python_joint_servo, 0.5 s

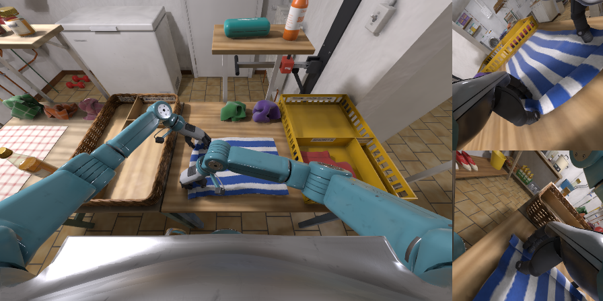R joints 48 7 -78 92 50 -62 -14, 325 114 20, 0 -6 -100, -1 100 -6, 30, tips 15 25 124, 21 70 125, 4 70 125. L joints 49 23 -46 64 80 -72 -71, 510 123 17, 0 -4 -100, 0 100 -4, 34, tips 15 -23 124, 21 -71 125, 4 -73 125. Torso joints 338. Base. Head 0 57. Camera 127 0 581, 54 0 -84, 0 -100 0
right.servo_j([0.839, 0.117, -1.359, 1.614, 0.874, -1.086, -0.242])
right.gripper.move(0.030)
right.move_thumb(0.015, 0.025, 0.124)
right.move_index(0.021, 0.070, 0.125)
right.move_middle(0.004, 0.070, 0.125)
left.servo_j([0.855, 0.394, -0.808, 1.125, 1.397, -1.250, -1.237])
left.gripper.move(0.034)
left.move_thumb(0.015, -0.023, 0.124)
left.move_index(0.021, -0.071, 0.125)
left.move_middle(0.004, -0.073, 0.125)
torso.move(0.338)
base.move(0.000, 0.000, 0.000)
head.move(0.001, 1.000)

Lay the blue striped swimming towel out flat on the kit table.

right.servo_j([0.799, 0.195, -1.333, 1.662, 0.912, -0.994, -0.306])
right.gripper.move(0.023)
right.move_thumb(0.015, 0.029, 0.124)
right.move_index(0.021, 0.066, 0.125)
right.move_middle(0.004, 0.067, 0.126)
left.servo_j([0.894, 0.370, -0.876, 1.160, 1.290, -1.267, -1.114])
left.gripper.move(0.006)
left.move_thumb(0.016, -0.040, 0.120)
left.move_index(0.021, -0.058, 0.123)
left.move_middle(0.005, -0.066, 0.123)
